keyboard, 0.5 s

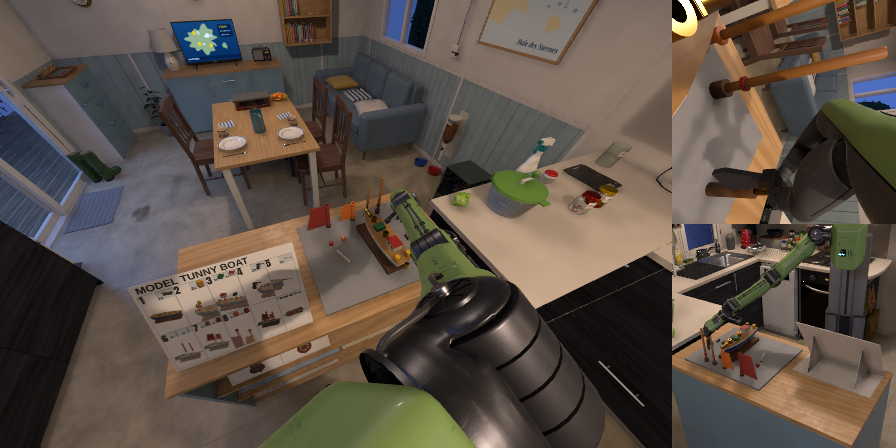R 294 682 691, 57 79 23, -32 -4 95, 0, tips 15 36 124, 16 58 125, 6 44 66, -10 41 58. Base. Head -37 49. Camera 794, 0 75 66, 100 0 0

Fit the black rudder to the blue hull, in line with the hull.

> d40 f1 s16 i4 q8 l6 middle 0 1 -3 ring 0 1 -1
